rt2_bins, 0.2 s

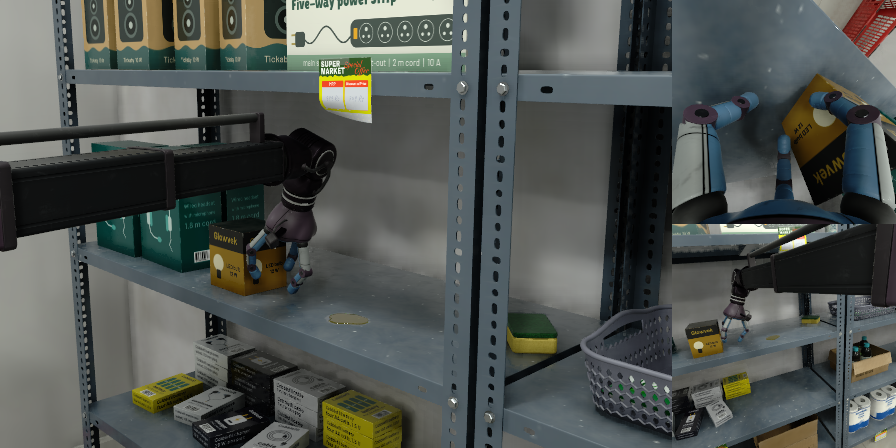R 475 794 40, -25 28 -93, -64 67 37, 66, tips 0 -41 146, 35 21 147, -35 21 146. Camera 630 -589 417, -4 98 -20, 100 4 0

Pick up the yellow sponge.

0 134 126 130 134 130 122 136 128 128 128 128 128 128 128 128 128
